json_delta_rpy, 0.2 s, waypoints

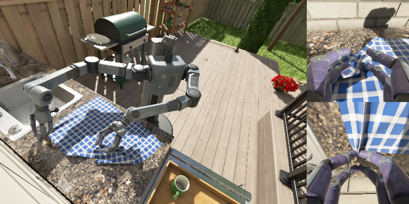R 393 -877 28, 26 -26 -93, 71 70 0, 1, tips 22 -10 175, 22 10 175, -22 7 176, -22 -7 176. L 556 -531 44, 51 -74 -44, -82 -57 0, 39, tips 22 29 176, 22 -29 176, -22 -30 176, -22 30 176. Camera 1010 -460 864, -66 28 -69, 26 96 14

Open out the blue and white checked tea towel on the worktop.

{"right": {"position": {"x": -2.2, "y": -1.9, "z": 0.4}, "rotation": {"roll": -0.3, "pitch": -0.1, "yaw": 0.0}, "grip": 0.27, "thumb": {"thumb_x": 0.0, "thumb_y": -21.0, "thumb_z": 1.0}, "index": {"index_x": 0.0, "index_y": 21.0, "index_z": 1.0}, "middle": {"middle_x": 0.0, "middle_y": 22.0, "middle_z": 0.0}, "ring": {"ring_x": 0.0, "ring_y": -22.0, "ring_z": 0.0}}, "left": {"position": {"x": -0.4, "y": 0.4, "z": 4.6}, "rotation": {"roll": -0.3, "pitch": -0.4, "yaw": 0.5}, "thumb": {"thumb_x": 0.0, "thumb_y": 0.6, "thumb_z": 0.2}, "index": {"index_x": 0.0, "index_y": -0.2, "index_z": 0.2}, "middle": {"middle_x": 0.0, "middle_y": 0.5, "middle_z": -0.1}, "ring": {"ring_x": 0.0, "ring_y": -1.0, "ring_z": 0.0}}}
